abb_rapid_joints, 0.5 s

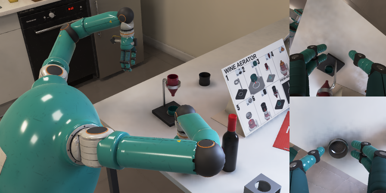R joints 106 79 -84 128 -90 76 -67, 411 -212 24, 1 0 -100, 76 -65 0, 56, tips 0 -37 145, 12 36 147, -12 36 146. L joints 100 86 -45 109 -74 108 91, 454 301 212, 0 0 -100, 77 64 0, 46, tips 0 32 145, 12 -31 147, -12 -31 147. Torso joints 386. Base. Camera -151 -1036 979, 38 75 -54, 88 -48 -6
T_ROB_R: MoveAbsJ [106.0,79.5,-83.5,128.1,-90.0,76.2,-67.1], vmax, fine, tool0;
T_ROB_R: g_MoveTo 55.6;
T_ROB_R: Set_thumb [0.0,-36.9,145.5];
T_ROB_R: Set_index [11.5,35.8,146.6];
T_ROB_R: Set_middle [-11.5,35.8,146.5];
T_ROB_L: MoveAbsJ [100.0,86.3,-45.4,109.2,-73.6,108.5,91.5], vmax, fine, tool0;
T_ROB_L: g_MoveTo 45.7;
T_ROB_L: Set_thumb [0.0,31.9,145.3];
T_ROB_L: Set_index [11.5,-30.8,146.8];
T_ROB_L: Set_middle [-11.5,-30.9,147.0];
Set_torso [386.0];
Set_base [0.0,0.0,0.0];

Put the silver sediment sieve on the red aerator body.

T_ROB_R: MoveAbsJ [105.8,79.5,-83.5,128.2,-90.1,76.1,-67.1], vmax, fine, tool0;
T_ROB_R: g_MoveTo 43.5;
T_ROB_R: Set_thumb [0.0,-30.4,145.5];
T_ROB_R: Set_index [11.5,28.9,146.5];
T_ROB_R: Set_middle [-11.5,29.1,146.4];
T_ROB_L: g_MoveTo 45.4;
T_ROB_L: Set_thumb [0.0,32.0,145.2];
T_ROB_L: Set_index [11.5,-30.8,147.3];
T_ROB_L: Set_middle [-11.5,-30.8,147.0];
Set_base [0.1,-0.1,0.0];
